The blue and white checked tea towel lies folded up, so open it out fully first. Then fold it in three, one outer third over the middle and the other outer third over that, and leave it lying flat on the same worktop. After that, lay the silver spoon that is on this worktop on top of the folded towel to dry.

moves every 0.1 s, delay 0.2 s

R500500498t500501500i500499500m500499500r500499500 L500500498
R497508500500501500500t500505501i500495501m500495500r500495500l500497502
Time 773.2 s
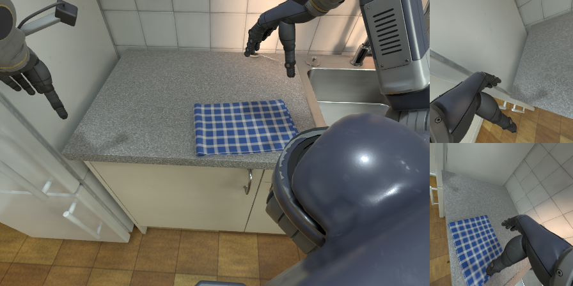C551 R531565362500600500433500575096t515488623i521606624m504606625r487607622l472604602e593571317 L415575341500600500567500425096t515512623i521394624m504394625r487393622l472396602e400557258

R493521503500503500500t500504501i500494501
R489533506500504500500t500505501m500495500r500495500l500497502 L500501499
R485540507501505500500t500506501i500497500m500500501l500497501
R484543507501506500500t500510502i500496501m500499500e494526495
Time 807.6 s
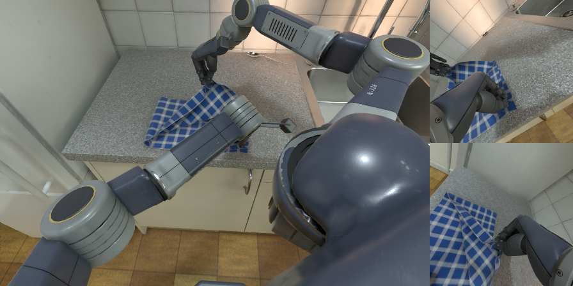C551 R494600395500600500408500539000t516540625i522553626m502547626r488547622l472549609e575554335 L521626355500600501488501401000t515462626i522448626m504448627r488453622l473451609e457578277

hold
Li498522490
hold
hold
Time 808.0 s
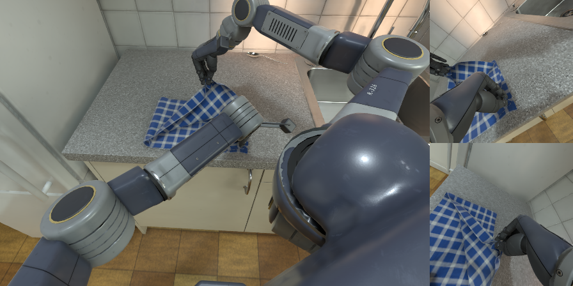C551 R494600395500600500408500539000t516540625i522553626m502547626r488547622l472549609e575554335 L521626355500600501488501401000t515460625i521448626m504448627r488453622l473451609e457579277

hold
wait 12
L497494499e496494502
L494487499
L493483499
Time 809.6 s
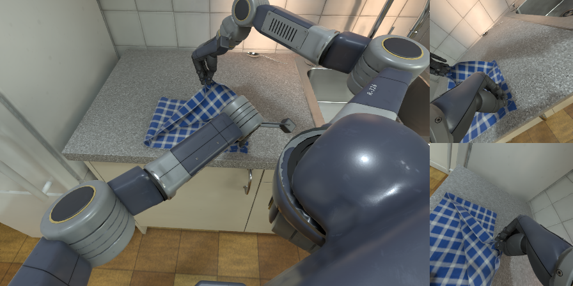C551 R494600395500600500408500539000t516540625i522553626m502547626r488547622l472549609e575554335 L521626355500600501488501401000t515461625i521448626m505448627r488453622l473451609e457578277

L494484499
L496490499
hold
L500500498
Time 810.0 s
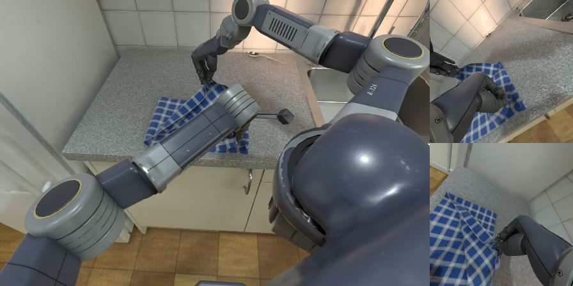C551 R494600395500600500408500539000t516540625i522553626m502547626r488547622l472549609e575554335 L518619355500600501488501401000t515460625i521448626m505448626r488453622l473451609e454575278

hold
R500499500500501501500 L499498499
R498493510500506504500 L492489499502500500500
R497487521500512506500e495494503 L485479500503499499500
R496484526501515507500 L481475500503499498500
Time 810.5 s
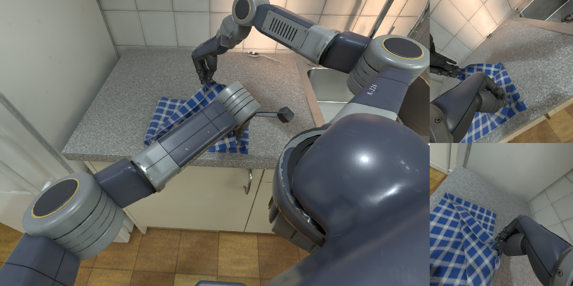C551 R494600396499600500409499541000t516540625i522553626m502547626r488547622l472549609e575554335 L518618355500600501487501401000t515460625i521448626m505448626r488453622l473451609e453575278

R496483526501516508500 L481474500503499498500
R496483526501516508500t504538480 L481473500504499498500
R497482527501516508500 L482473500504499498500
R497482526501516508500 L481474500503499499500e482490498
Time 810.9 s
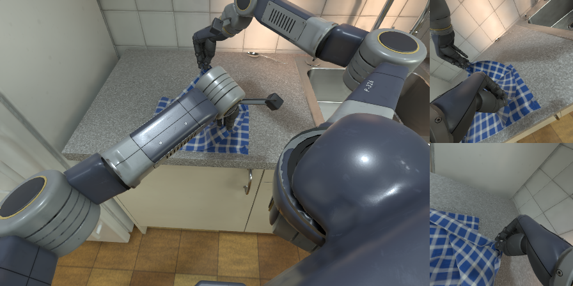C551 R492593408488599502421489560000t516540625i522553626m502547626r488547622l472549609e573553336 L510607356503600506489507401000t515460625i521448626m505448626r488453622l473451609e445573278

R496483525501516508500 L481474500503499499500e482487498
R495483525501516508500 L481474500503499498500e483492497
R493483524500515509500 L480474500504499498500e484494497
R492483522500514510500 L479474499504497496500e483495496
